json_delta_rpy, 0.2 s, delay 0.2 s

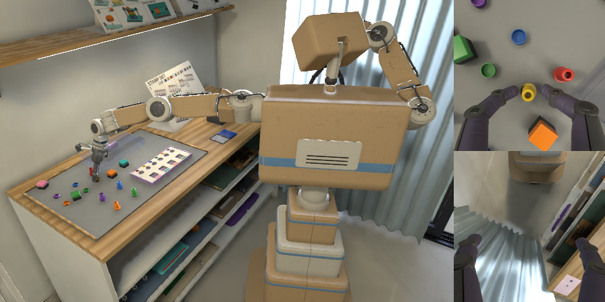R 406 -51 1080, 0 0 -100, 0 100 0, 126, tips 0 -74 146, 0 74 147. L 2 899 816, -11 30 -95, 94 35 0, 28, tips 0 22 146, 0 -22 146. Base. Camera -966 190 1600, 83 13 -54, 14 -99 -2

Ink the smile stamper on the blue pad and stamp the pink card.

{"left": {"position": {"x": 0.1, "y": -0.6, "z": 14.5}, "grip": 0.21}}
